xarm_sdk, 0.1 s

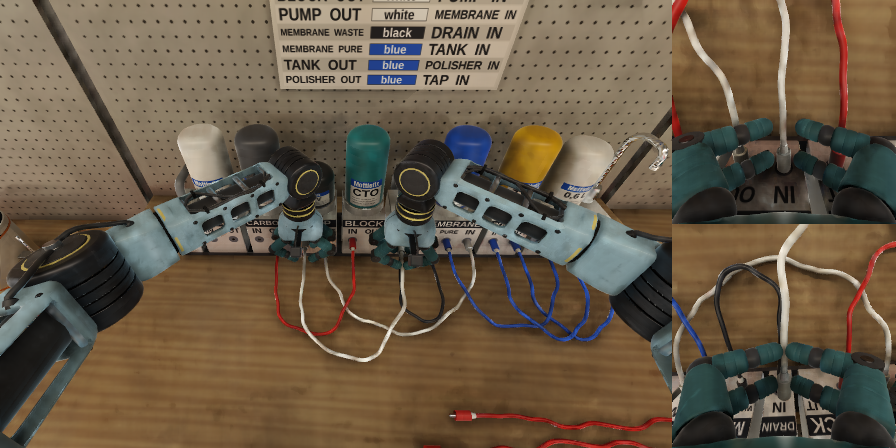R 509 -125 90, 3 0 -100, 7 100 0, 1, tips 19 -8 109, 19 9 109, -19 13 108, -19 -13 108. L 558 66 50, 3 0 -100, 2 100 0, 19, tips 19 17 109, 19 -17 109, -19 -17 109, -19 17 109. Base. Head 0 45. Camera 136 -1 570, 71 0 -71, 0 -100 0
right.set_servo_cartesian([508.9, -125.2, 90.1, 179.8, 1.8, 176.2])
right.set_gripper_position(9)
right.move_thumb(18.6, -8.3, 109.0)
right.move_index(18.6, 9.0, 109.0)
right.move_middle(-18.6, 13.1, 108.5)
right.move_ring(-18.6, -13.3, 108.1)
left.set_servo_cartesian([557.8, 65.9, 50.0, 179.9, 1.6, 178.8])
left.set_gripper_position(141)
left.move_thumb(18.6, 17.3, 108.9)
left.move_index(18.6, -17.5, 109.4)
left.move_middle(-18.6, -17.2, 109.4)
left.move_ring(-18.6, 17.3, 109.1)
base.move(0.0, 0.0, 0.0)
head.move(0.0, 45.0)

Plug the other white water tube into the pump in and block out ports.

right.set_servo_cartesian([509.2, -125.1, 90.4, 180.3, 1.3, 176.7])
right.set_gripper_position(0)
right.move_thumb(18.6, -5.8, 107.4)
right.move_index(18.6, 5.7, 106.4)
right.move_middle(-18.6, 9.8, 106.7)
right.move_ring(-18.6, -10.1, 106.5)
left.set_servo_cartesian([551.4, 67.0, 76.6, 179.8, 1.3, 179.9])
left.set_gripper_position(164)
left.move_thumb(18.6, 18.4, 108.8)
left.move_index(18.6, -18.6, 109.4)
left.move_middle(-18.6, -18.9, 109.3)
left.move_ring(-18.6, 18.5, 109.0)
head.move(0.0, 44.8)
